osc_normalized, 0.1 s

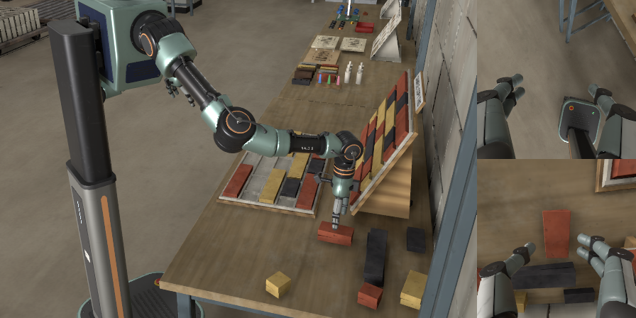R 407 -632 939, -1 1 -100, 81 59 0, 65, tips 0 -41 145, 12 40 146, -12 40 146. L 400 289 1010, 39 14 -91, 16 -98 -8, 102, tips 0 60 146, 12 -59 147, -12 -59 147. Base. Camera -521 -1460 1791, 50 72 -48, 83 -57 0

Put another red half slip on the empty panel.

[0.000, 0.000, -0.014, 0.002, 0.001, -0.007, -0.03, 0.000, 0.000, 0.000, 0.000, 0.000, 0.000, 0.000, 0.000, 0.000, 0.000, 0.000, 0.000, 0.000, 0.000, 0.000, -0.62, 0.000, 0.000, 0.000, 0.000, 0.000, 0.000, 0.000, 0.000, 0.000, 0.000, 0.000, 0.000]
